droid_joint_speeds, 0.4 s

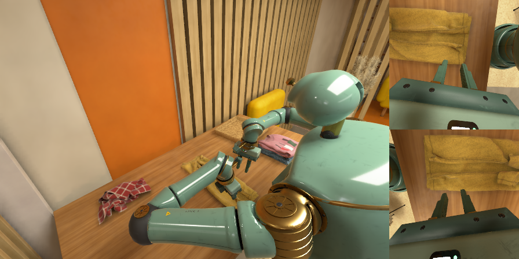R joints 89 33 -82 126 -135 107 -45, 401 -70 877, 4 16 -99, 98 20 7, 31. L joints 88 43 -86 137 -132 90 -34, 354 77 863, 2 -31 -95, -98 19 -8, 32. Torso joints 230. Base. Camera 37 504 1477, 67 -55 -50, -66 -75 -6

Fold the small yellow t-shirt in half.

[-0.40, 0.15, 0.11, 0.41, -0.19, -0.15, 0.70, 0.71, -0.04, -0.10, -0.01, -0.01, -0.09, 0.18, 0.44, 0.71, 0.000, 0.000, 0.000, 0.000]
